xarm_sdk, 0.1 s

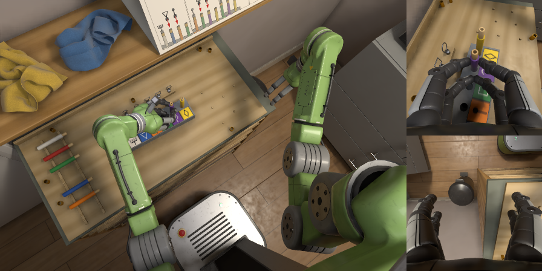R 389 -471 75, 0 0 -100, 0 100 0, 126, tips 18 -74 147, 18 74 147, -18 74 147, -18 -74 147. L 538 -72 75, 13 -71 -69, -98 -18 0, 10, tips 18 13 147, 18 -13 146, -18 -6 146, -18 6 146. Base. Camera 251 58 894, 18 -21 -96, -56 -83 8
right.set_servo_cartesian([388.8, -470.9, 75.1, 179.9, -0.1, 180.0])
right.set_gripper_position(850)
right.move_thumb(18.4, -73.8, 146.7)
right.move_index(18.4, 73.7, 146.7)
right.move_middle(-18.4, 73.7, 146.7)
right.move_ring(-18.4, -73.7, 146.7)
left.set_servo_cartesian([537.6, -71.9, 75.1, -179.7, -46.2, -80.1])
left.set_gripper_position(65)
left.move_thumb(18.4, 12.7, 146.5)
left.move_index(18.4, -12.9, 146.4)
left.move_middle(-18.4, -6.3, 145.7)
left.move_ring(-18.4, 5.7, 145.8)
base.move(0.0, 0.0, 0.0)

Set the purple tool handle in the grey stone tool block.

right.set_servo_cartesian([388.7, -470.9, 75.1, 180.0, -0.1, 180.0])
left.set_servo_cartesian([537.7, -71.9, 75.1, -179.7, -46.2, -80.1])
left.set_gripper_position(75)
left.move_thumb(18.4, 13.1, 146.4)
left.move_index(18.4, -14.4, 146.4)
left.move_middle(-18.4, -7.8, 145.7)
left.move_ring(-18.4, 7.2, 145.8)
base.move(-0.2, -0.2, 0.0)
